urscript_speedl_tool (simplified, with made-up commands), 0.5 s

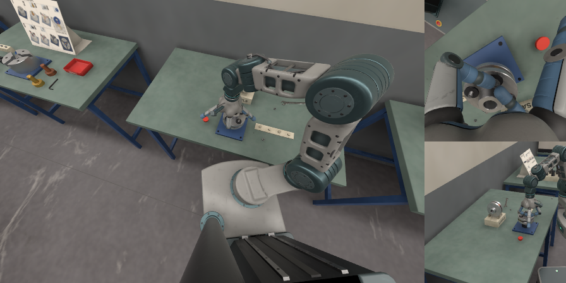R 76 587 390, 0 100 0, 6 0 100, 5, tips 0 -13 127, 124 0 138, 0 11 123, -124 0 138. Base. Camera 685, 0 91 42, 100 0 0

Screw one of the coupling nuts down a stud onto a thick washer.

speedl(in_tool([-0.001, 0.000, 0.000, 0.01, 0.00, 0.09]), a=5)
rq_move(236)
set_thumb([0.000, 0.000, 0.002])
set_index([0.000, 0.000, 0.000])
set_middle([0.000, 0.005, 0.008])
set_ring([0.000, 0.000, 0.000])
set_base([0.000, 0.000, 0.000])
